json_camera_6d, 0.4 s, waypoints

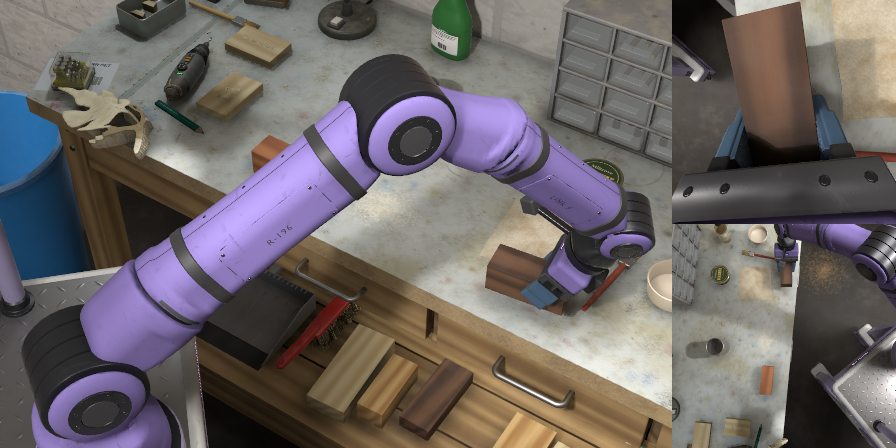R 303 86 1595, -41 45 79, 48 -64 60, 50. Camera 1270, -2 -70 -71
{"arm": {"position": [0.303, 0.086, 1.595], "rotation": [-0.775, -0.630, -0.046, 0.480, -0.635, 0.605], "gripper": 0.050}}

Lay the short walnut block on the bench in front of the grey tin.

{"arm": {"position": [0.212, -0.025, 1.667], "rotation": [-0.752, -0.659, -0.024, 0.521, -0.616, 0.591], "gripper": 0.040}}
